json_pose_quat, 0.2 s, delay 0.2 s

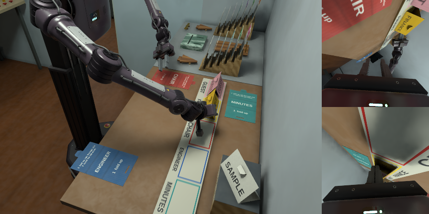R 686 -59 45, 34 74 -59, -86 -1 -51, 1. L 396 116 123, 30 -87 -39, 78 0 62, 30. Base. Camera 728 -888 783, -24 71 -66, 94 33 0
{"right": {"position": [0.686, -0.059, 0.045], "rotation": [0.442, -0.702, 0.549, 0.105], "gripper": 0.001}, "left": {"position": [0.396, 0.116, 0.123], "rotation": [0.536, 0.695, 0.459, -0.136], "gripper": 0.030}, "base": [0.000, 0.000, 0.000]}

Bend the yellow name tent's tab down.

{"right": {"position": [0.688, -0.060, 0.042], "rotation": [0.443, -0.701, 0.549, 0.103], "gripper": 0.000}, "left": {"position": [0.388, 0.121, 0.122], "rotation": [0.543, 0.698, 0.451, -0.123]}}
